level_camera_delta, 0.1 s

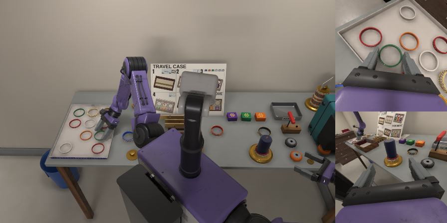R 576 981 641, -69 21 69, 71 0 71, 94. L -387 1070 898, -57 68 -45, -62 0 79, 66. Base. Camera 1858, -2 71 70, 100 2 0

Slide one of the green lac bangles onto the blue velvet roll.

R500500500 L502474499500500500499 B500500500
